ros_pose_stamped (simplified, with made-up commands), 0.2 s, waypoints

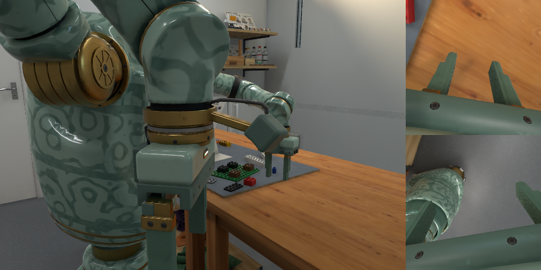R 294 -373 205, 0 0 -100, 0 -100 0, 110. L 408 264 78, 0 0 -100, 90 -43 0, 45. Base. Camera 376 -645 386, -21 96 -20, 98 21 -1
right_pose: {position: {x: 0.2943, y: -0.3731, z: 0.2052}, orientation: {x: -1.000, y: 0.000, z: 0.000, w: 0.000}}
right_gripper: {position: 0.1100}
left_pose: {position: {x: 0.4083, y: 0.2639, z: 0.0781}, orientation: {x: 0.845, y: 0.534, z: 0.001, w: 0.002}}
left_gripper: {position: 0.0454}
base: {forward: 0.0000, left: 0.0000, turn_left: 0.000}

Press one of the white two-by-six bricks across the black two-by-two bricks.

right_pose: {position: {x: 0.2939, y: -0.3729, z: 0.2055}, orientation: {x: -1.000, y: 0.000, z: 0.000, w: 0.000}}
left_pose: {position: {x: 0.4061, y: 0.2823, z: 0.0787}, orientation: {x: 0.837, y: 0.547, z: 0.001, w: 0.002}}
base: {forward: 0.0001, left: 0.0000, turn_left: 0.000}
